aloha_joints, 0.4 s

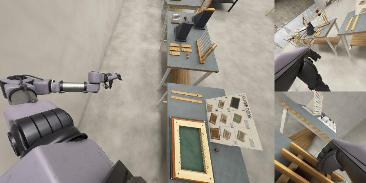R joints -31 39 45 23 -51 135, -88 -727 23, -5 -3 -100, -82 -57 6, 0, tips 14 40 124, 21 54 125, 5 54 125, -11 40 63, -27 38 57. L joints -44 71 122 14 -35 59, 361 438 260, 0 0 -100, -100 0 0, 96, tips 15 12 123, 26 -105 124, 5 -106 125, -16 -106 122, -40 -102 103. Torso joints 743. Base. Camera 204 40 954, 30 27 -92, 67 -74 0
[-0.773, 1.238, 2.121, 0.251, -0.615, 1.028, 1.00, 0.015, 0.012, 0.123, 0.026, -0.105, 0.124, 0.005, -0.106, 0.125, -0.016, -0.106, 0.122, -0.040, -0.102, 0.103, -0.537, 0.686, 0.778, 0.399, -0.891, 2.348, 0.00, 0.014, 0.040, 0.124, 0.021, 0.054, 0.125, 0.005, 0.054, 0.125, -0.011, 0.040, 0.063, -0.027, 0.038, 0.057, 0.743, 0.000, 0.000, 0.000]

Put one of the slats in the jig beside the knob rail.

[-0.772, 1.237, 2.121, 0.253, -0.616, 1.026, 1.00, 0.015, 0.012, 0.123, 0.026, -0.105, 0.124, 0.005, -0.106, 0.125, -0.016, -0.106, 0.122, -0.040, -0.102, 0.103, -0.884, 0.867, 1.220, 0.558, -1.002, 2.569, 0.00, 0.019, 0.068, 0.110, 0.020, 0.037, 0.118, 0.005, 0.040, 0.117, -0.011, 0.041, 0.058, -0.027, 0.038, 0.054, 0.743, 0.000, 0.000, 0.000]
